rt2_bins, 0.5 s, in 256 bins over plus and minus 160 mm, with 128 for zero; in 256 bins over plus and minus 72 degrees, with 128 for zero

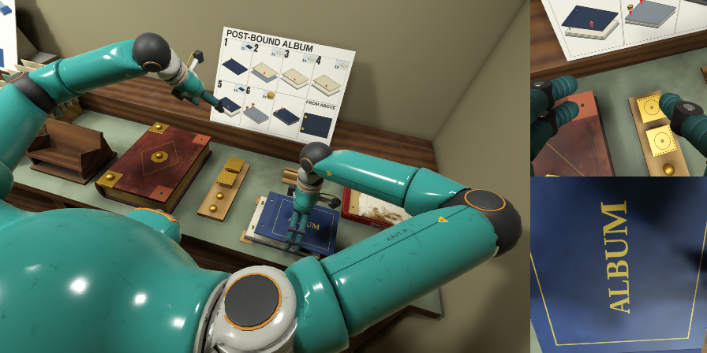R 400 -255 45, -2 0 -100, -100 0 2, 126, tips 0 -82 141, 12 81 142, -12 81 142. L 561 71 245, 59 -18 -79, -30 -95 0, 66, tips 0 42 145, 12 -41 147, -12 -41 146. Base. Camera -59 -245 676, 68 14 -72, 28 -96 7

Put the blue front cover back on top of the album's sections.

0 129 141 127 125 128 128 0 128 128 128 128 128 128 128 128 128 128 128 128 128 128 128 121 128 128 128 128 128 128 128 128 128 128 128 128
